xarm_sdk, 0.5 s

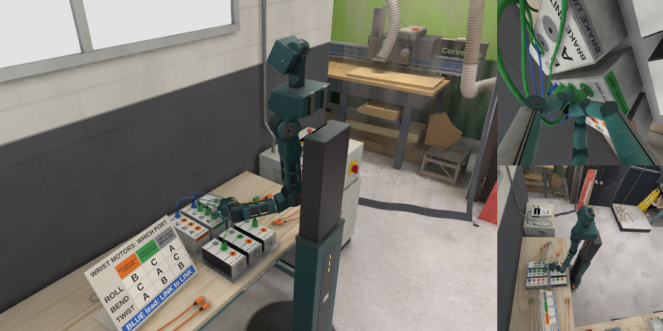R 399 108 142, 76 -2 -65, -31 87 -39, 15, tips 0 -18 153, -9 -5 138, -17 10 153. Base. Camera -713 1184 1252, 56 -67 -48, -78 -63 -2
arm.set_servo_cartesian([398.5, 107.7, 142.2, -149.3, 40.9, -139.2])
arm.set_gripper_position(87)
arm.move_thumb(0.0, -18.3, 152.8)
arm.move_index(-8.6, -5.0, 138.2)
arm.move_middle(-16.8, 9.7, 153.0)
base.move(0.0, 0.0, 0.0)

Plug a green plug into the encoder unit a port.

arm.set_servo_cartesian([398.1, 108.7, 138.7, -149.3, 40.9, -139.2])
arm.set_gripper_position(0)
arm.move_thumb(0.0, 6.2, 139.1)
arm.move_index(-8.4, -4.5, 137.4)
arm.move_middle(14.1, -8.2, 132.0)
base.move(-0.1, 0.0, 0.0)
